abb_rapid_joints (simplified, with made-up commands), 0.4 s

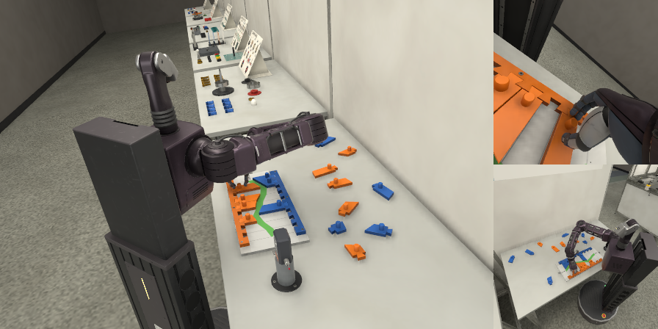R joints 89 26 -110 110 113 -48 -56, 344 32 27, 1 -4 -100, -58 81 -4, 30, tips 13 18 104, 20 61 105, 5 61 105, -8 34 53, -18 33 49. Torso joints 609. Base. Camera -576 -796 773, 67 57 -47, 58 -80 -13
MoveAbsJ [89.1,26.4,-109.9,110.1,112.6,-48.0,-56.1], v10, fine, tool0;
g_MoveTo 30.4;
Set_thumb [12.8,17.6,104.4];
Set_index [20.1,60.6,105.0];
Set_middle [5.2,60.6,105.4];
Set_ring [-8.2,34.3,53.0];
Set_little [-18.3,32.7,49.2];
Set_torso [609.5];
Set_base [0.0,0.0,0.0];

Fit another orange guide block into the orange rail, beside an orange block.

MoveAbsJ [92.4,31.9,-108.4,114.0,114.3,-49.7,-54.3], v100, fine, tool0;
Set_thumb [12.9,17.6,104.5];
Set_index [19.9,61.1,104.9];
Set_middle [5.7,60.6,105.4];
Set_ring [-8.2,34.4,54.4];
Set_little [-18.1,32.8,49.2];
Set_torso [611.1];
Set_base [-0.2,-0.2,0.0];
